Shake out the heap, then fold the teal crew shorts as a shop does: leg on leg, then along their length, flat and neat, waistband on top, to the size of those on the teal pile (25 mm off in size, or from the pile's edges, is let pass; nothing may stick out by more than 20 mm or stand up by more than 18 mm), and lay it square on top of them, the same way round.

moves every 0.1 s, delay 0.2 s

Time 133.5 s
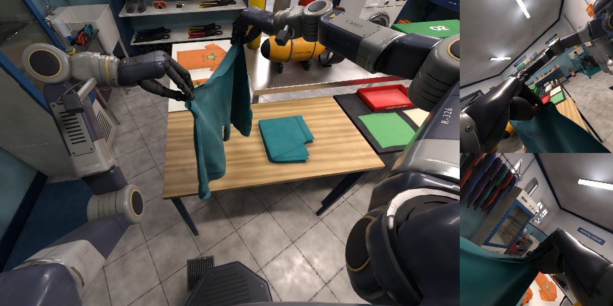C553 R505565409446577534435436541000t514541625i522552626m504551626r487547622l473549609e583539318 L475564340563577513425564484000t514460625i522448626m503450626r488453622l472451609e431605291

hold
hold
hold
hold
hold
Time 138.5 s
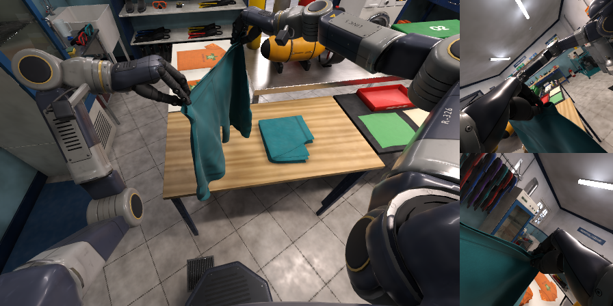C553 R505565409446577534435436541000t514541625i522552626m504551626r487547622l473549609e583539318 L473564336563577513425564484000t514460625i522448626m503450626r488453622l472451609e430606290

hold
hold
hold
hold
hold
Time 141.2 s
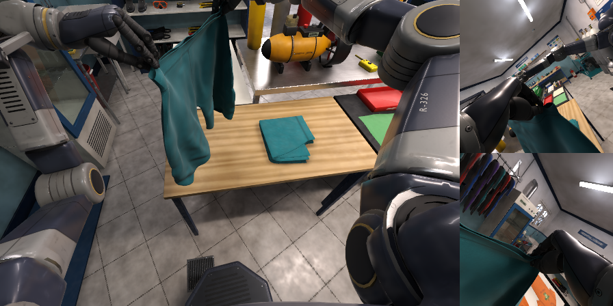C553 R491546415446577534434436540000t514541625i522552626m504552626r487547622l473549609e572534322 L460546342563577514425564484000t514460625i522448626m503450626r488453622l472451609e414593294

R491492503 L489493502
R462447514 L459447514
R446419521 L443419521
R459436516 L458436516
R485475507 L484474506
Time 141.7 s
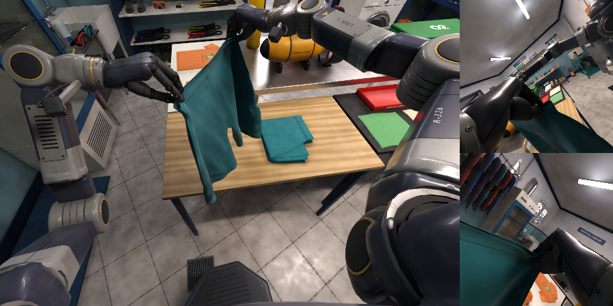C553 R498559412445576534435436540000t514541625i522552626m504552626r488547622l473549609e575538321 L466559339563577513425564484000t514460625i522448626m503450626r488453622l472451609e410600288

R519525499 L516523497e499519490
R544567490 L542565488e510555472
R551584485 L550582483e524568463
R533556489 L532555487
R506516496 L505517495
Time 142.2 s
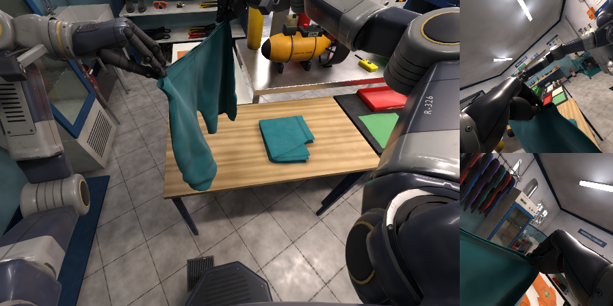C553 R497556413446577534434436541000t514541625i522552626m504552626r488547622l473549609e575536322 L465555340562577513425564483000t514460625i522448626m503450626r488453622l472451609e409596289

R475467508 L473469508
R452430518 L450430518
R449422520 L449423519
R471455512 L471455511
R502499503 L500498502e495495500
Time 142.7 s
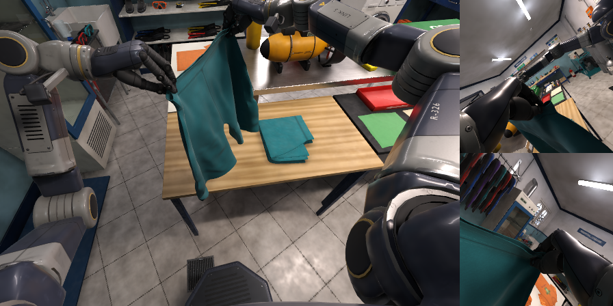C553 R495554413445577534435436540000t514541625i522552626m504552626r488547622l473549609e572535322 L463554340563577514425564484000t514460625i522448626m503450626r488453622l472451609e406595289

R533548494 L530546493e503538481
R551580487 L548579485e518565468
R544572486 L543572484e524558469
R519536492 L519536491e515529483
R500505498 L499505497e504504499
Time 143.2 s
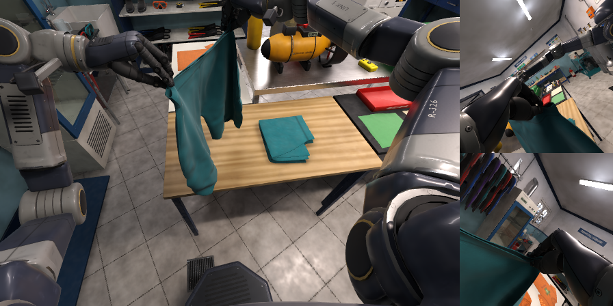C553 R500561412446577534435436541000t514541625i522552626m504552626r488547622l473549609e578539321 L468560339562577513425564483000t514460625i522448626m503450626r488453622l472451609e407599286

R494488500 L492488500
R496485500 L494485500
R500491501 L499492501
hold
R502502504
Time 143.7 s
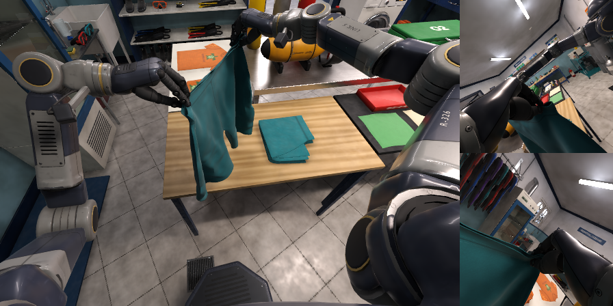C553 R504566409446577534435436540000t514541625i522552626m504552626r488547622l473549609e584541318 L473565336563577514425564484000t514460625i522448626m503450626r488453622l472451609e409603283

hold
hold
hold
hold
hold
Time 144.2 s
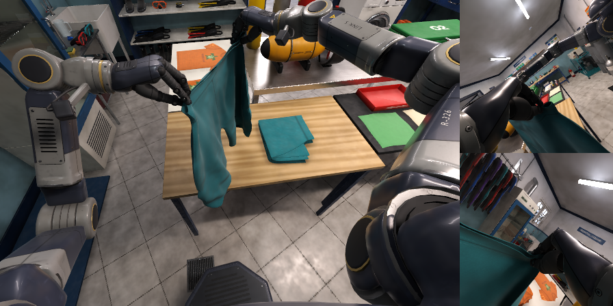C553 R505565409446577534435436541000t514541625i522552626m504552626r488547622l473549609e583541318 L473564336563577513425564484000t514460625i522448626m503450626r488453622l472451609e408603283

hold
hold
hold
hold
hold
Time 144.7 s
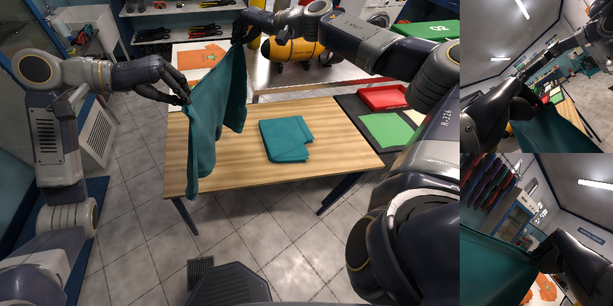C553 R505565410446577534435436540000t514541625i522552626m504552626r488547622l473549609e583541318 L473564336563577513425564484000t514460625i522448626m503450626r488453622l472451609e408603283

hold
hold
L498501501
hold
hold
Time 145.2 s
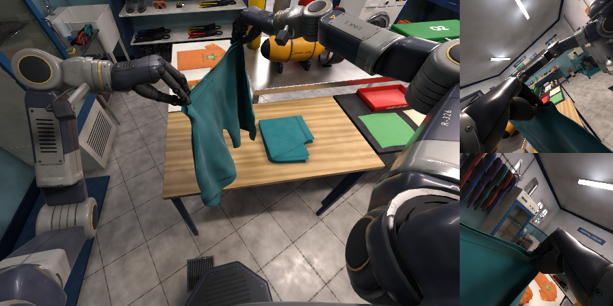C553 R505565409446577534435436540000t514541625i522552626m504552626r488547622l473549609e583541318 L473564336563577513425564484000t514460625i522448626m503450626r488453622l472451609e408603283

hold
hold
hold
hold
hold
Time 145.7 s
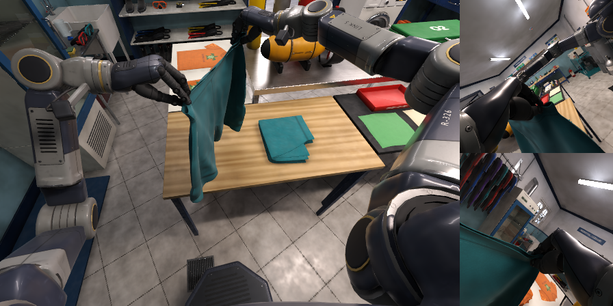C553 R505565409446577534435436540000t514541625i522552626m504552626r488547622l473549609e583541318 L473564336563577513425564484000t514460625i522448626m503450626r488453622l472451609e408603283

hold
hold
hold
hold
hold
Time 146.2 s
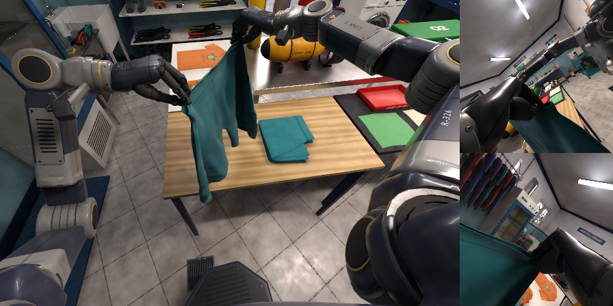C553 R505565409446577534435436540000t514541625i522552626m504552626r488547622l473549609e583541318 L473564336563577513425564484000t514460625i522448626m503450626r488453622l472451609e408603283

hold
hold
hold
hold
hold
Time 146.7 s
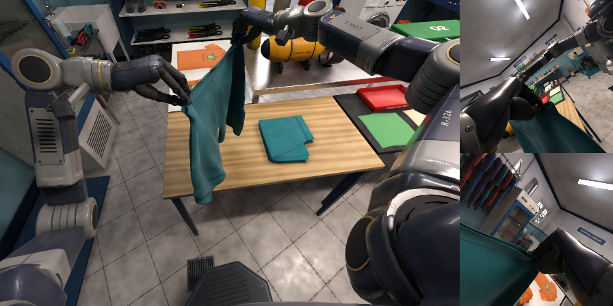C553 R505565409446577534435436540000t514541625i522552626m504552626r488547622l473549609e583541318 L473564336563577513425564484000t514460625i522448626m503450626r488453622l472451609e408603283

hold
hold
hold
hold
hold
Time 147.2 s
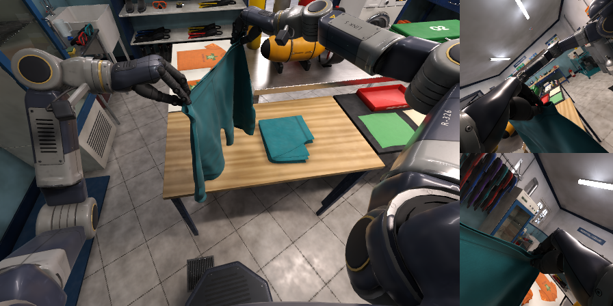C553 R505565409446577534435436540000t514541625i522552626m504552626r488547622l473549609e583541318 L473564336563577513425564484000t514460625i522448626m503450626r488453622l472451609e408603283

hold
hold
hold
hold
hold
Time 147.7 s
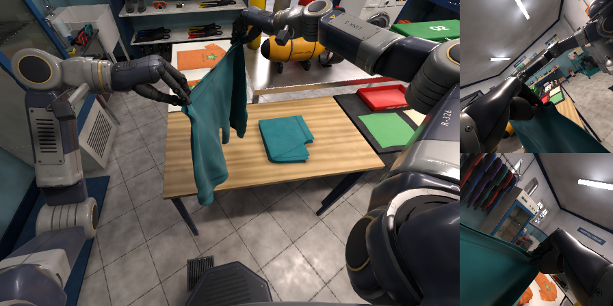C553 R505565409446577534435436540000t514541625i522552626m504552626r488547622l473549609e583541318 L473564336563577513425564484000t514460625i522448626m503450626r488453622l472451609e408603283

hold
hold
hold
hold
hold
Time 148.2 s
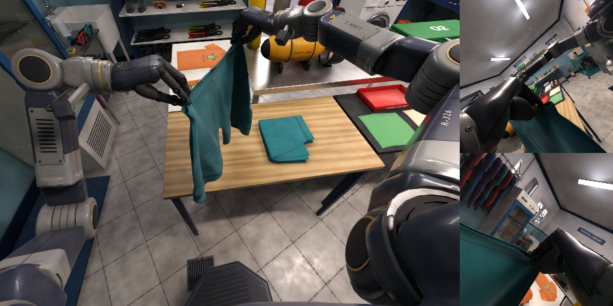C553 R505565409446577534435436540000t514541625i522552626m504552626r488547622l473549609e583541318 L473564336563577513425564484000t514460625i522448626m503450626r488453622l472451609e408603283

hold
hold
hold
hold
hold
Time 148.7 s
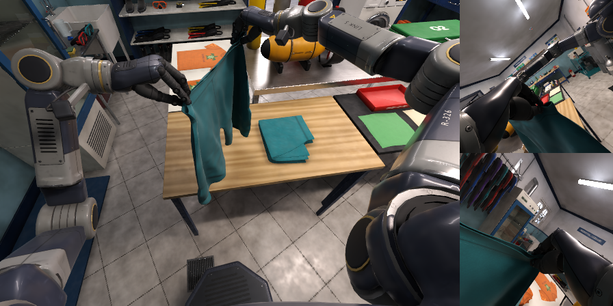C553 R505565409446577534435436540000t514541625i522552626m504552626r488547622l473549609e583541318 L473564336563577513425564484000t514460625i522448626m503450626r488453622l472451609e408603283

hold
hold
hold
hold
hold
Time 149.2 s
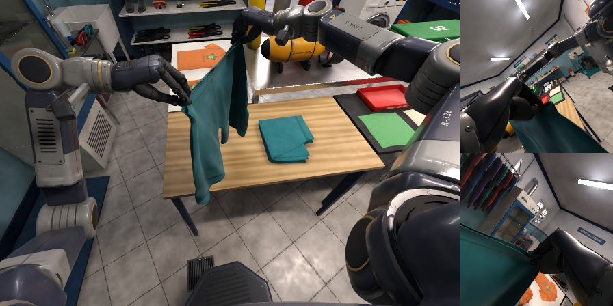C553 R505565409446577534435436540000t514541625i522552626m504552626r488547622l473549609e583541318 L473564336563577513425564484000t514460625i522448626m503450626r488453622l472451609e408603283

hold
hold
hold
hold
hold
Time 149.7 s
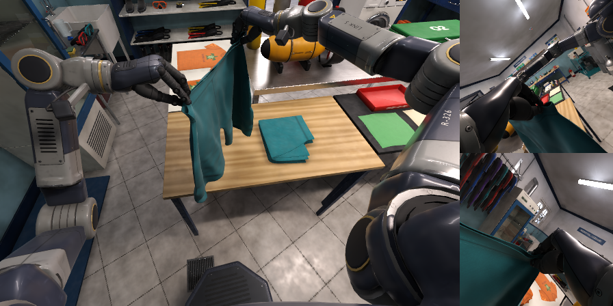C553 R505565409446577534435436540000t514541625i522552626m504552626r488547622l473549609e583541318 L473564336563577513425564484000t514460625i522448626m503450626r488453622l472451609e408603283

hold
hold
hold
hold
hold
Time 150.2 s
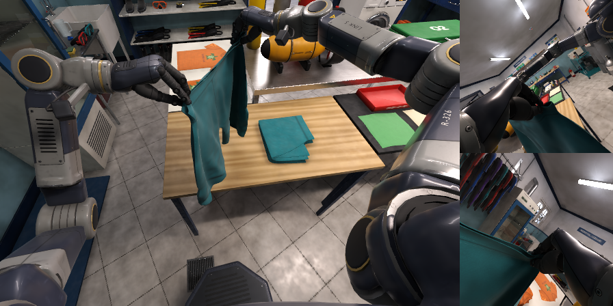C553 R505565409446577534435436540000t514541625i522552626m504552626r488547622l473549609e583541318 L473564336563577513425564484000t514460625i522448626m503450626r488453622l472451609e408603283

hold
hold
hold
hold
hold
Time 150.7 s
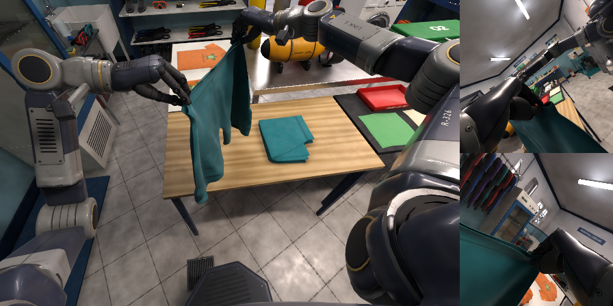C553 R505565409446577534435436540000t514541625i522552626m504552626r488547622l473549609e583541318 L473564336563577513425564484000t514460625i522448626m503450626r488453622l472451609e408603283

hold
hold
hold
hold
hold
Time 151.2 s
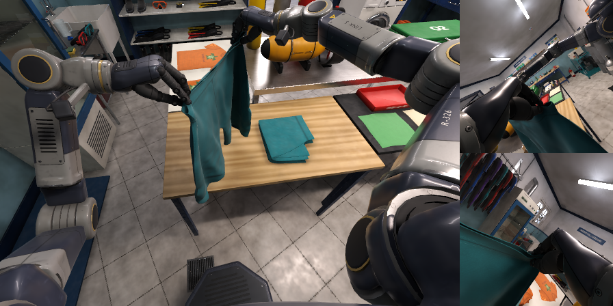C553 R505565409446577534435436540000t514541625i522552626m504552626r488547622l473549609e583541318 L473564336563577513425564484000t514460625i522448626m503450626r488453622l472451609e408603283

hold
hold
hold
hold
hold
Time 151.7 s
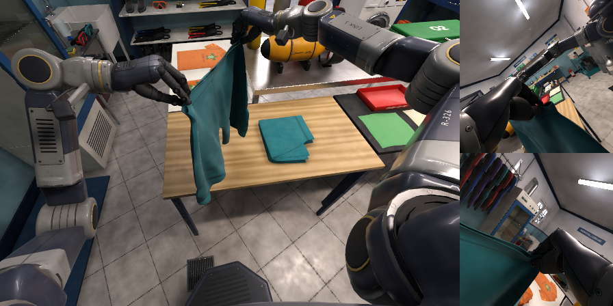C553 R505565409446577534435436540000t514541625i522552626m504552626r488547622l473549609e583541318 L473564336563577513425564484000t514460625i522448626m503450626r488453622l472451609e408603283

hold
hold
hold
hold
hold
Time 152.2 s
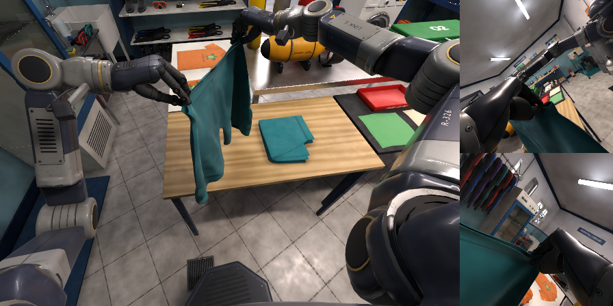C553 R505565409446577534435436540000t514541625i522552626m504552626r488547622l473549609e583541318 L473564336563577513425564484000t514460625i522448626m503450626r488453622l472451609e408603283

hold
hold
hold
hold
R498501501 L497501501
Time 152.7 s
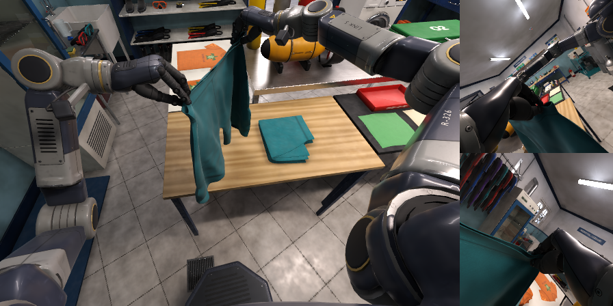C553 R505565409446577534435436540000t514541625i522552626m504552626r488547622l473549609e583541318 L473564336563577513425564484000t514460625i522448626m503450626r488453622l472451609e408603283

R493501500500499500500 L494501498
R486501497 L491501494500499499500
R479502494500499500500 L487501490500498499500
R474501492500498500500 L483501488501498499500
R470501491500498500500 L481502486501498499500
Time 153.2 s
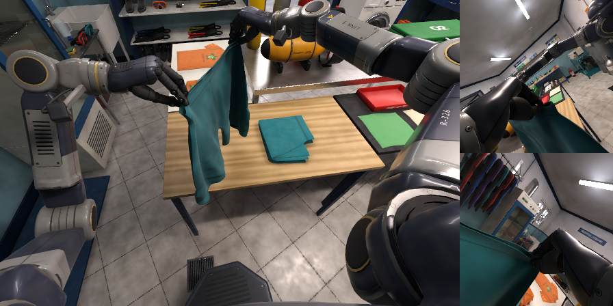C553 R502565408445577534435436540000t514541625i522552626m504552626r488547622l473549609e582541318 L472564335563576514425565483000t514460625i522448626m503450626r488453622l472451609e408604282

R468501490500498500500 L481502485500498499500
R468502490500498500500 L481502485500498499500
R468502490500498500500 L481501485500498499500
R468502490500498500500 L481501486500498499500
R468501489500498499500 L481502486500498499500
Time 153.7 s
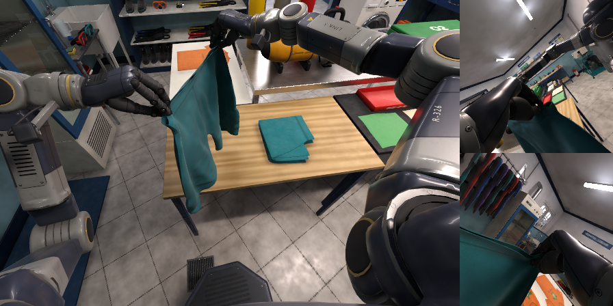C553 R487564403444576532433435537000t514541625i522552626m504552626r488547622l473549609e578539321 L463564327564575518427566481000t514460625i522448626m503450626r488453622l472451609e406608276

R468501489500498499500 L481502486500498498500
R468501489500498500500 L482501485
R468502490500498500500 L482501486500498499500
R469501490500498500500 L482502487500498499500
R469501489500498500500 L482502486500498499500
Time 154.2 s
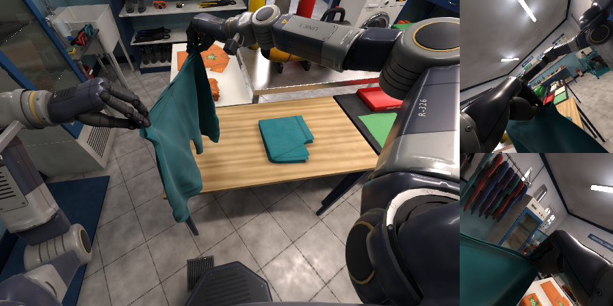C553 R470565396443577529432436535000t514541625i522552626m504552626r488547622l473549609e570536324 L454564318565573521430568479000t514460625i522448626m503450626r488453622l472451609e404612269

R468501489500498500500 L482502486500498499500e497504488
R468501489500498500500 L482501487500498499500
R468501490500498500500 L481501487500498499500
R468502490500498500500 L481502487500498498500
R469502489500498500500 L482502487500498499500
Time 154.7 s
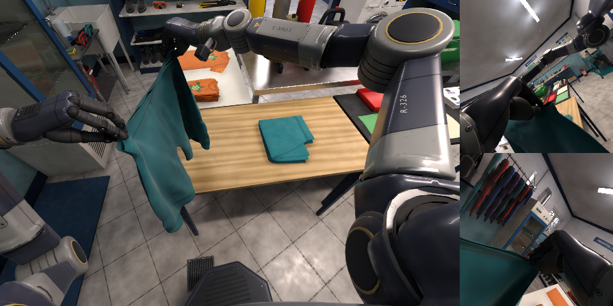C553 R453565389442577527430436532000t514541625i522552626m504552626r488547622l473549609e561534326 L445565310565572524432570476000t514460625i522448626m503450626r488454622l472451609e403615263

R469502489 L483501488500498499500
R468501489500498500500 L482501487500498499500
R468501488501498500500 L482502487500498499500e495502487
R468501488501498500500 L482502488500498499500e492501482
R468501489500498500500 L481501488500498498500e492501481
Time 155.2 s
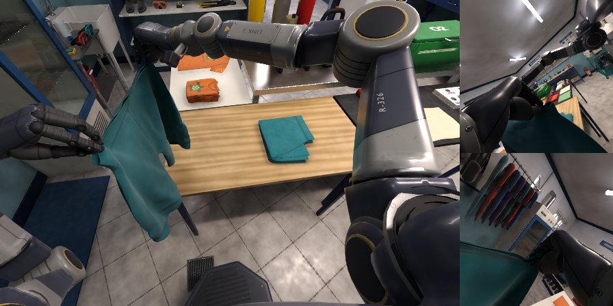C553 R438565383441577525429436530000t514541625i522552626m504552626r488547622l473549609e549533328 L437565304566570527435571474000t514460625i522448626m503450626r488454622l472451609e402616258

R469501489 L481501488e493501482
R469501488500498500500 L482502488500498499500e495501485
R469501489 L482501488501498499500e496501484
R468502489500498501500 L482501489501498499500e495500482
R468501488500498501500 L482502489500498499500e494499480
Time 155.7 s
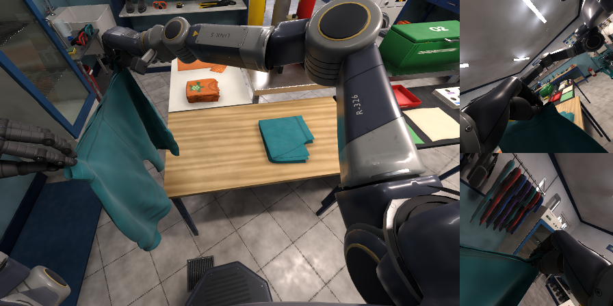C553 R420565374440577522428436526000t514541625i522552626m504552626r488547622l473549609e536532327 L427565296566568531438573472000t514460625i522448626m503450626r488454622l472451609e398616249

R470501489500498500500 L483502489500498499500e495499480
R473500490 L484501490500498499500e497500486
R478501493500499500500 L487501493e499501492
R484501496 L490501496500499499500
R491502500 L494501498
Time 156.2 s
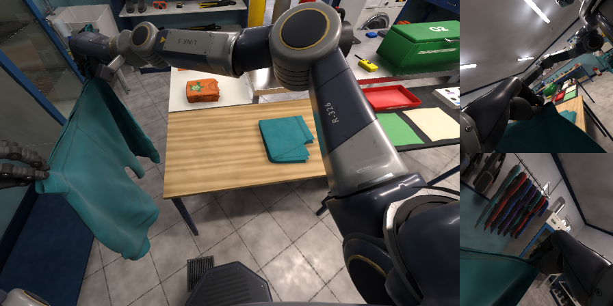C553 R405565367439576520427436524000t514541625i522552626m504552626r488547622l473549609e523533325 L418565289567566534441575470000t514460625i522448626m503450626r488454622l472451609e395615240

R495502502
hold
hold
hold
R497503502 L497503501
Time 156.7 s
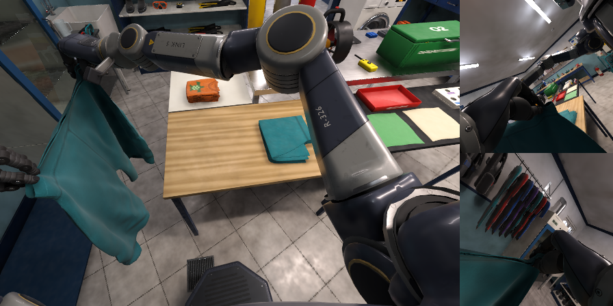C553 R401565365438576520427435524000t514541625i522552626m504552626r488547622l473549609e519533323 L416565288567566535442575470000t514460625i522448626m503450626r488454622l472451609e394615239

R497507502e513500502 L497508501e501507498
R498514503e513507502 L498514501e501514498
R497520503e512512502 L498519502e501520499
R497525503e512515503 L498524502e503523498
R497528502e512518504 L498527501e506525498
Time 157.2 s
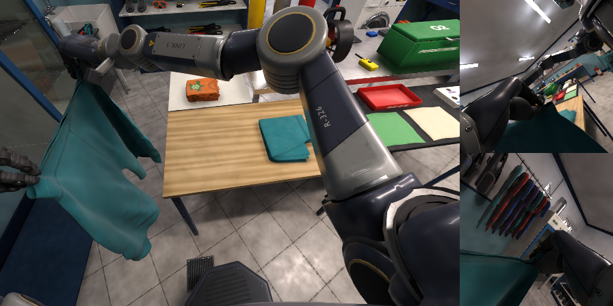C553 R401565365438576520427435524000t514541625i522552626m504552626r488547622l473549609e519534324 L416565288567566535441575470000t514460625i522448626m503450626r488454622l472451609e395615239

R498523502e513515503 L498523500e503522498
R498521502e512513502 L498521501e502522498
R497519503e511512501 L498520501e501521499
R497520503e511513502 L498521501e501521499
R497521503e512514502 L498521501e501521498
